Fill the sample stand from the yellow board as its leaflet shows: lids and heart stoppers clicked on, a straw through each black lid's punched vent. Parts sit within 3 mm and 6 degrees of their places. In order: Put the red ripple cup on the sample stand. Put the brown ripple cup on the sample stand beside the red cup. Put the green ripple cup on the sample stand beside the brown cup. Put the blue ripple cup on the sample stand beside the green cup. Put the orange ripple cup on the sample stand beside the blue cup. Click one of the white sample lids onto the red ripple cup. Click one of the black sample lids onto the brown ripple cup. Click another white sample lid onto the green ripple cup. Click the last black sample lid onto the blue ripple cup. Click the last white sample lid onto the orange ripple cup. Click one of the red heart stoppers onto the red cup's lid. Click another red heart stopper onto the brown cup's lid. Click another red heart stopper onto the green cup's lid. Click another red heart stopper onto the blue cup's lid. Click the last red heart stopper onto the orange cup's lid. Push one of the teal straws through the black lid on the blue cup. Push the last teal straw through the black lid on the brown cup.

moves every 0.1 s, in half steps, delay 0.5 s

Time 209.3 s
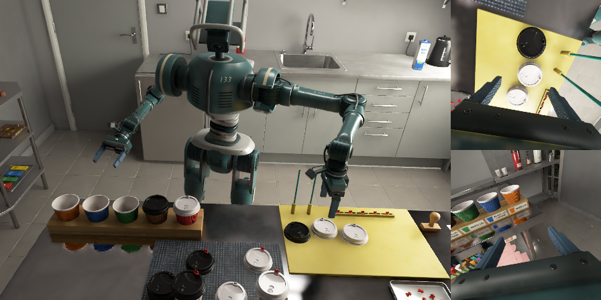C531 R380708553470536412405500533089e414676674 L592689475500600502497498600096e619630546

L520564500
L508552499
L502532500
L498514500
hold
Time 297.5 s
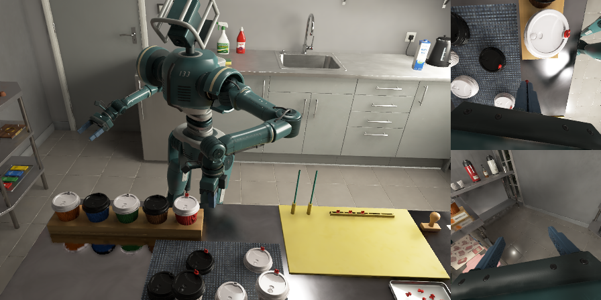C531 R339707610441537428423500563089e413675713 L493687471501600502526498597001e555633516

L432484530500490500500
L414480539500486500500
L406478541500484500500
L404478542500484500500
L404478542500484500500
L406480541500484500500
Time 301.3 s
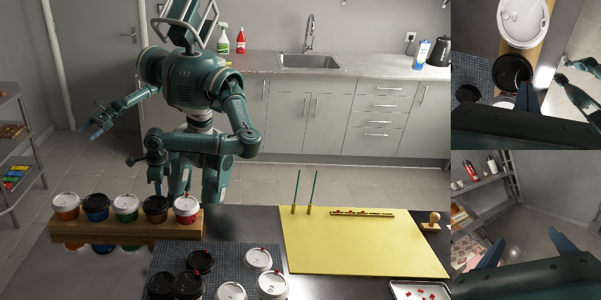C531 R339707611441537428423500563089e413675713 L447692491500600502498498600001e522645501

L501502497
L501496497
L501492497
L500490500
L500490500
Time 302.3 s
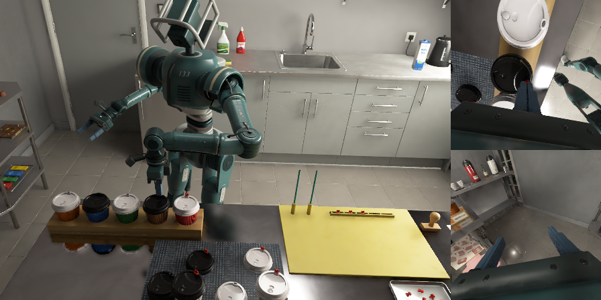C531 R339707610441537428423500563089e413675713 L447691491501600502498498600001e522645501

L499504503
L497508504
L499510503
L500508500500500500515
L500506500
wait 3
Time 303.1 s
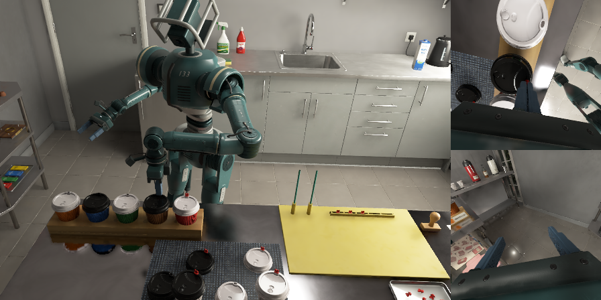C531 R339707610441537428423500563089e413675713 L447692491501600502498498600001e521645501

hold
L504484496500504500506
L512474489500506500500
L529480472500512500500
L545492457500520500500
L558498442500528500500
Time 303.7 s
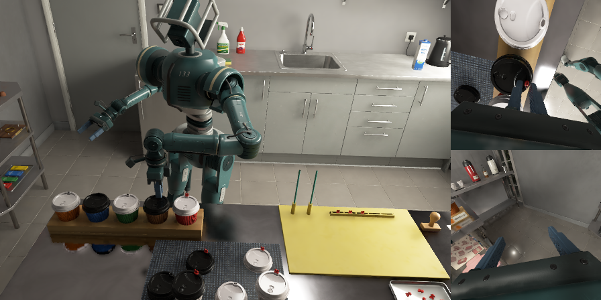C531 R339707610441537428423500563089e413675713 L447693491501600502498498600016e522645501

L565500434500532500500
L570500429500532500500
L572500430500532500500
L570500431500532500500
L567500433500532500500
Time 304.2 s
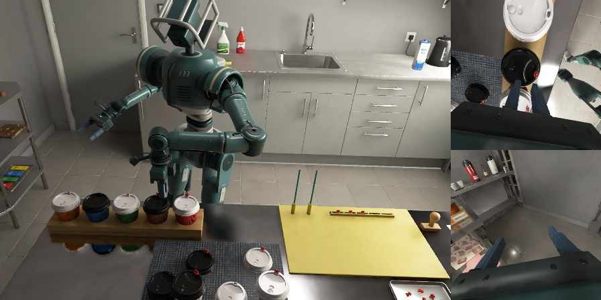C531 R339707610441537428423500563089e413675713 L452689485501600502508498600022e526643502

L558500442499528498500
L547500452497522499500
L532500466498516501500
L520500481500510500500
L509500491
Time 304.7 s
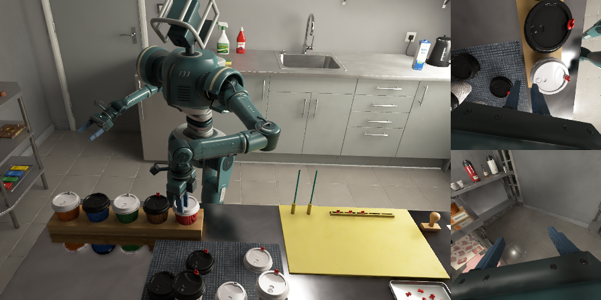C531 R339707610441537428423500563089e413675713 L471689467501600502537497593022e537640505

hold
hold
hold
B500501503
B498504511
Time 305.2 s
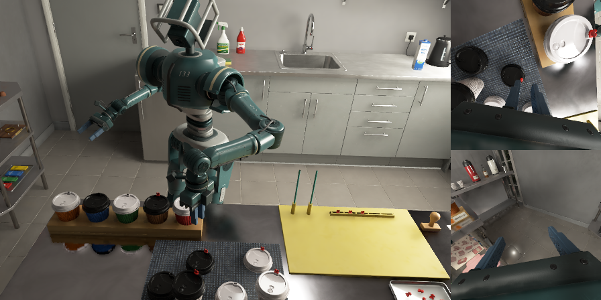C531 R339707610441537428423500563089e413675713 L482689456501600502554498584022e540639506

B496509524
B495514536
B493518547
B491521556
B489524564
B489526570
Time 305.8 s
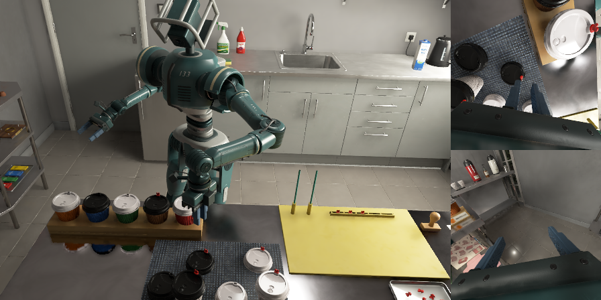C531 R339708608442537427422500562089e412675712 L485689455502600502553498585022e542639507

B488527574
B488528576
B487528576
B488527573
B489525568
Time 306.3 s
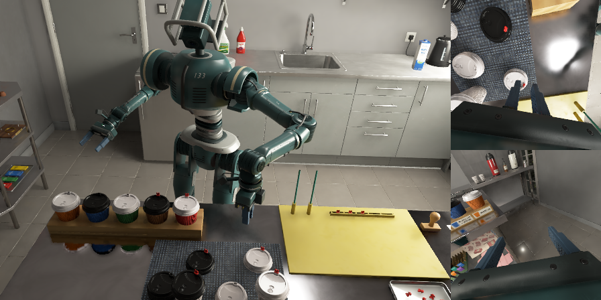C531 R355708581457537418412500547089e407675696 L527689458502600502536498593022e573639520

L498500500 B490523561
B492520553
B493516543
B495512532
B497507520
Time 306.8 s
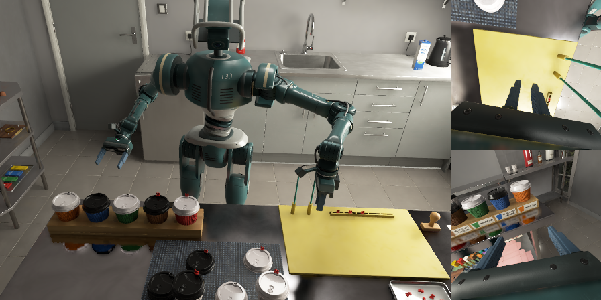C531 R388707547482537409402499520089e405675672 L588689477501600502508498600022e614639550

hold
hold
hold
hold
hold
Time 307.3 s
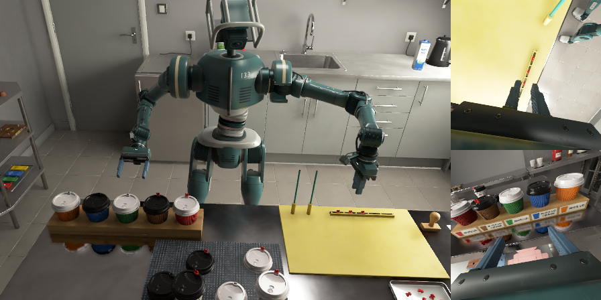C531 R414707530499537407400499501089e407675656 L623689499500600502490498599022e636639575

hold
hold
L522504501500506500500
L545510500500514500500
L549530499500514500500
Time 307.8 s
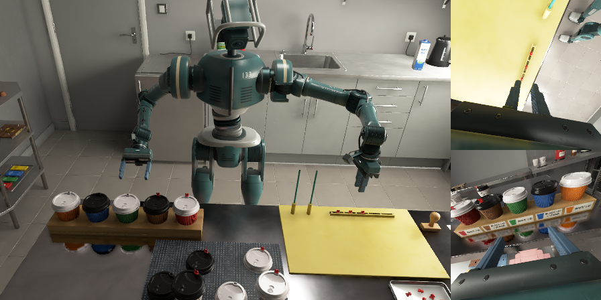C531 R415707529500537407400500500089e407675655 L625689501500600502488498599022e637639577

L537552498500510500500
L521566499500506500500
L506568499
L500554500
L500532500
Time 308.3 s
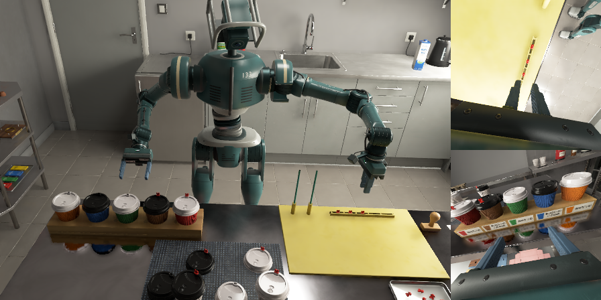C531 R415707529500537407400500499089e407675655 L631691501500600502495498600022e637639578

L500514500
hold
hold
hold
hold
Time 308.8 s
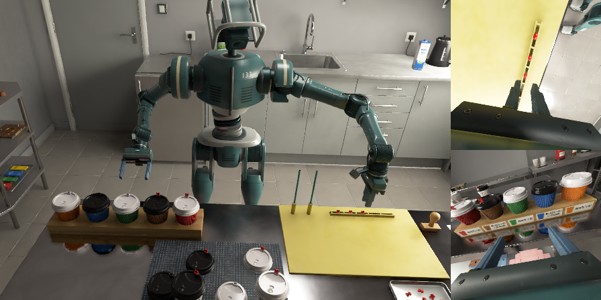C531 R415707529500537407400500499089e407675655 L635707501500600503499497600022e636643577

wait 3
L501522496
L501542494
L500544498
L500532500
hold
L500504500
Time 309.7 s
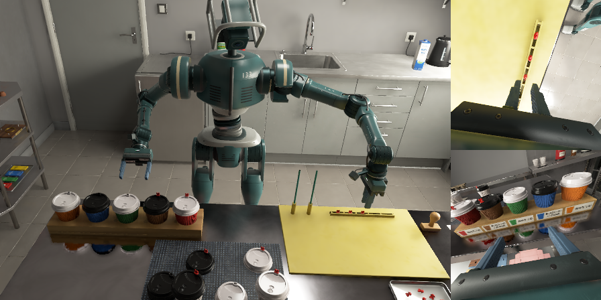C531 R415707529500537407400500499089e407675655 L635708501500600502498498600022e636643577

hold
L500500500500500500478
hold
L500500500
hold
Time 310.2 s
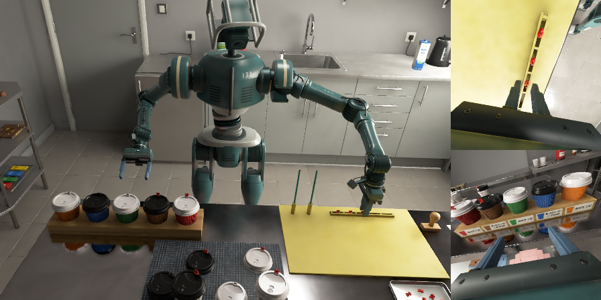C531 R415707529500537407400500499089e407675655 L635716500500600503498497600022e635647575

hold
hold
L500500500
hold
hold
hold
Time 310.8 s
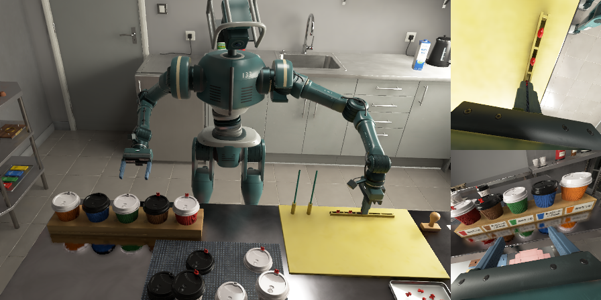C531 R415707529500537407400500499089e407675655 L635716500500600503498497600001e635647575

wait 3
L498480500
L498458500
L494434501500498500500
L484418498500496500500
L470414497500492500500
L454422496500486500500
L436438494500480500500
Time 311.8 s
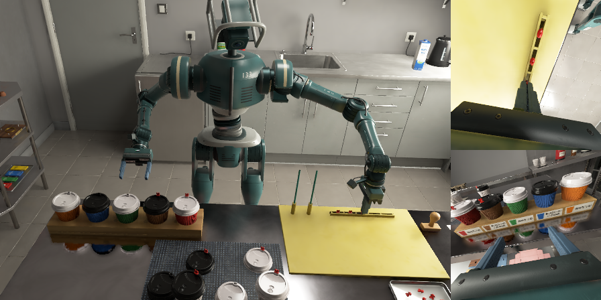C531 R415707529500537407400500499089e407675655 L635715500500600503499497600001e635646575

L422454490502476500500
L412472488502474500500
L410488488500474500500
L420496492500476500500
L436498494500480500500
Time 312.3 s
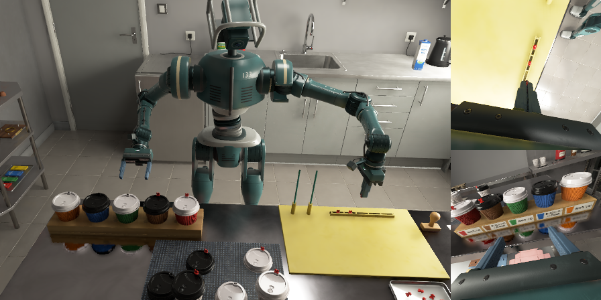C531 R415707529500537407400500499089e407675655 L628694500500600502492498600001e637640576

L456500496500486502500e489500483
L474502498500492502500e494498490
L488502499e497500495
Le498500498
hold
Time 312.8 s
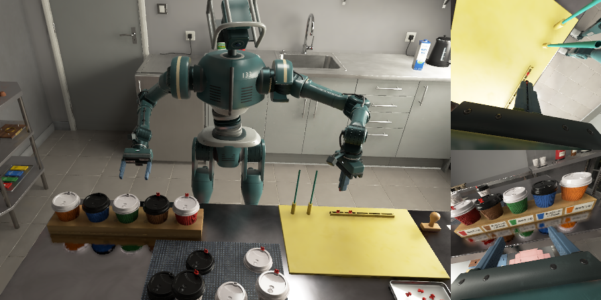C531 R415707529500537407400500500089e407675655 L606687497500600502469498595001e632641569

hold
B500500499
B501498494
B502494484
B504490472
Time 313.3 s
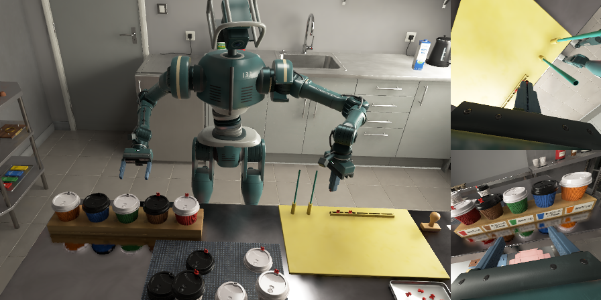C531 R415707529500537407400500499089e407675655 L600687496500600502462498592001e631641566

B505486461
B506482451
B506479442
B507477435
B508475429
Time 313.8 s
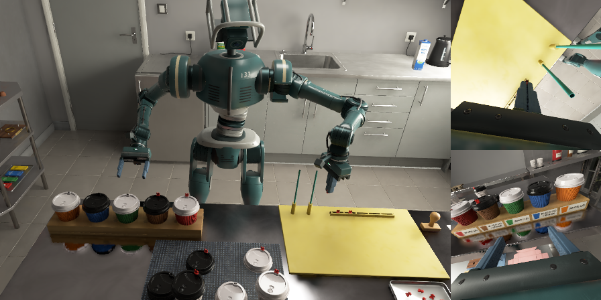C531 R411707531497537407400499503089e407675657 L594687493499600502465498594001e628641563

B508473425
B508472423
B508472423
B508473425
B508475429
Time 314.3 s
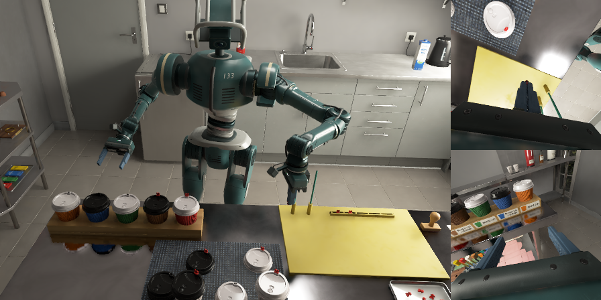C531 R383707552478537410403500524089e406675673 L554687475500600502486498599001e604641538

B508477434
B507479440
B506482448
B505485458
B504489469
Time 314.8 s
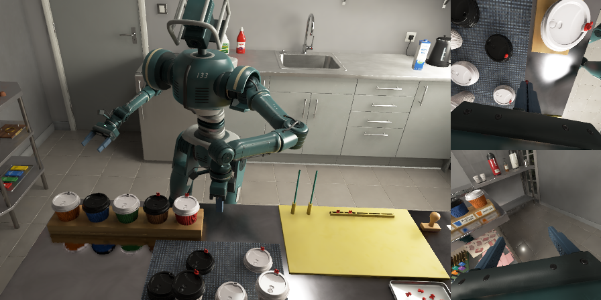C531 R352708588453537420414500551089e409675698 L494687465501600502515498599001e561641511

L502500499 B502493481
B501497492
hold
hold
hold
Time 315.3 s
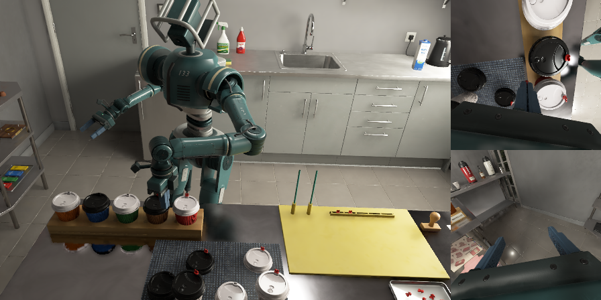C531 R338708617438537431426500567089e417675715 L452687469501600502535498594001e525641500

hold
L485494514500494500500
L465486528500486500500
L446478542500480500500
L433474552500474500500
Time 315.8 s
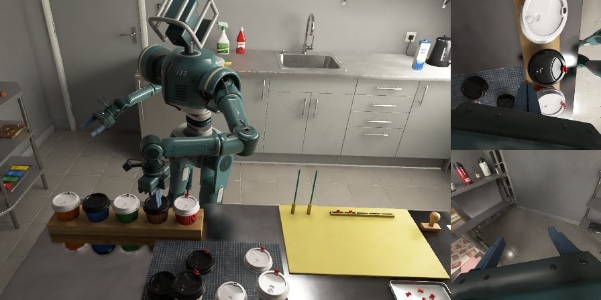C531 R337707621436537433427500569089e419675717 L448687470501600502537498593001e519641499

L424472557500470500500
L424470557500470500500
L433476552502474499500
L447488543502480499500
L464512529500486500500
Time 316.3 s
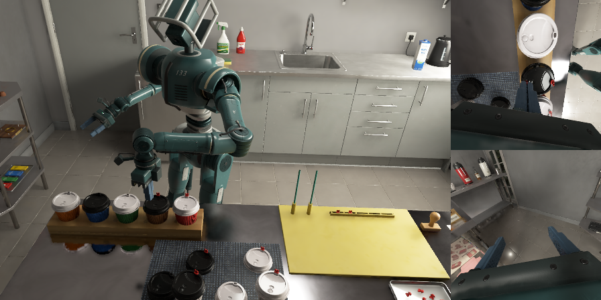C531 R337707621436537433427500569089e419675717 L439683477501600502525498597001e514642498

L479532515500492500500
L490534506500496500500
L498526501
L500514500
hold
